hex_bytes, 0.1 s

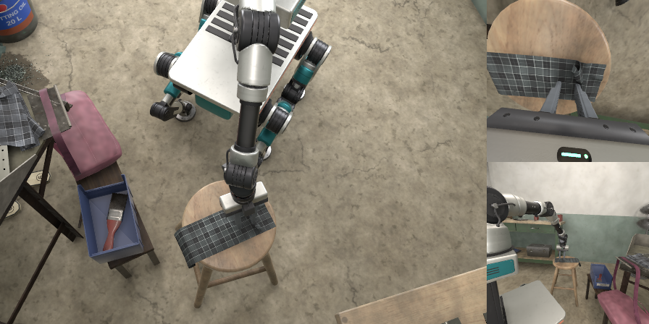R 89 1380 397, 10 98 -18, 92 -2 38, 34. Camera 1525, 5 92 40, 100 -6 0

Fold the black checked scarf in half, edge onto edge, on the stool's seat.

7FF845801800800800872
